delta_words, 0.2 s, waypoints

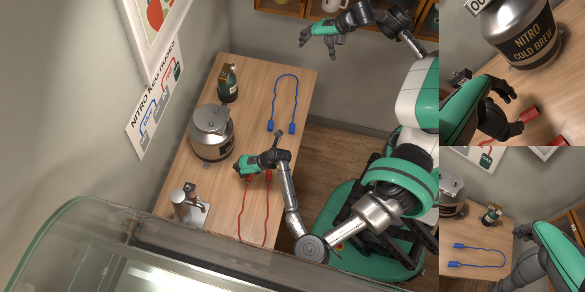R 275 1017 929, 0 100 0, -83 0 56, 96, tips 15 -12 123, 21 106 124, 4 106 125, -13 107 122, -28 104 102. L 42 1367 656, 0 100 0, 97 0 -26, 41, tips 15 -19 124, 24 -75 125, 6 -75 125, -10 -40 66, -22 -40 59. Base. Camera 1441, -4 87 49, 100 5 0

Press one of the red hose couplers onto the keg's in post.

R right 0 L right 1 down 35 cw 1 open 1t500500500i500501500m500500500r500500499l500500499 B500500500
